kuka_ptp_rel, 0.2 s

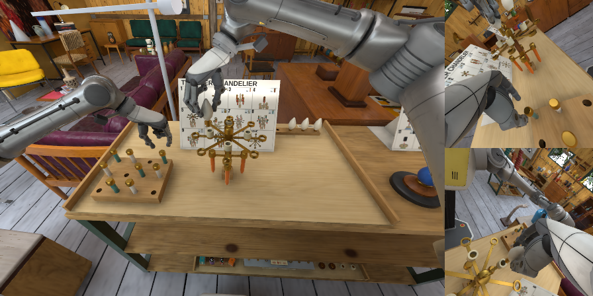R joints 100 38 -63 90 130 -76 -44, 558 67 1097, 0 0 -100, -49 87 0, 26, tips 15 29 134, 26 72 136, 7 71 135, -12 46 60. L joints 49 68 -34 116 101 -71 -22, 582 246 937, 0 0 -100, -26 97 0, 21, tips 14 -25 135, 16 -78 136, 7 -47 80, -11 -44 71. Torso joints 630. Base. Camera 140 6 1335, 74 3 -68, 4 -100 0

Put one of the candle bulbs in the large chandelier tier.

R: PTP_REL {A1 -0.50, A2 -0.32, A3 -0.18, A4 0.09, A5 -0.39, A6 -0.06, A7 -0.33}
R: GRIP(11.0)
L: PTP_REL {A1 -0.05, A2 0.04, A3 0.04, A4 -0.01, A5 0.05, A6 0.02, A7 -0.06}
